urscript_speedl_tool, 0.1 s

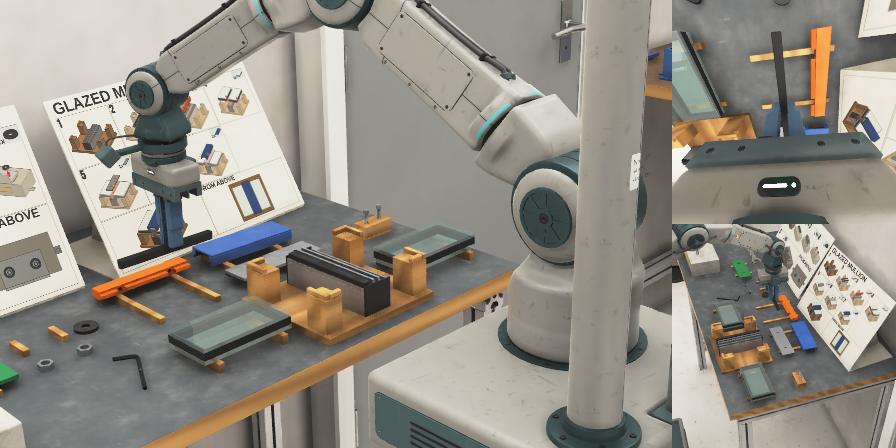R -260 607 1518, 0 100 1, -67 0 75, 10. Base. Camera 1558, -1 36 93, 100 3 0

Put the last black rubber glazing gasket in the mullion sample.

speedl(in_tool([-0.163, -0.147, -0.004, 0.00, -0.01, 1.27]), a=5)
rq_move(255)
set_base([0.000, 0.000, 0.00])
